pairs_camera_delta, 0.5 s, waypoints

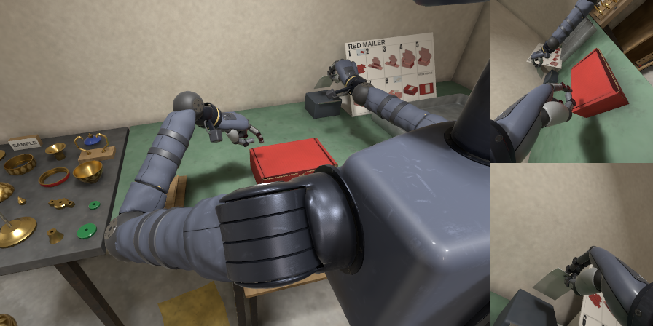R 343 -346 1092, -9 -10 99, -15 -98 -12, 0, tips 15 40 124, 24 51 125, 6 52 125, -10 40 59, -21 40 53. L -12 -48 821, 12 62 78, -87 44 -22, 0, tips 32 -78 95, 29 -109 121, 5 -40 64, -10 -38 58, -22 -37 54. Base. Camera 1444, -4 -78 -62

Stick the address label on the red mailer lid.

R: position x=-35 y=+42 z=-52 thumb thumb_x=+1 thumb_y=+11 thumb_z=-4 index index_x=-2 index_y=-6 index_z=-2 middle middle_x=-1 middle_y=-6 middle_z=-3 ring ring_x=+0 ring_y=+1 ring_z=-1 little little_x=+0 little_y=+1 little_z=-1 | L: position x=+0 y=+0 z=+0 rotation rx=+0.0 ry=+0.0 rz=+0.1 thumb thumb_x=+0 thumb_y=+0 thumb_z=+0 index index_x=+0 index_y=+0 index_z=+0 middle middle_x=+0 middle_y=+0 middle_z=+1 ring ring_x=+0 ring_y=+0 ring_z=+0 little little_x=+1 little_y=+0 little_z=+0 | base forward=+0 left=+0 turn_left=+0.0
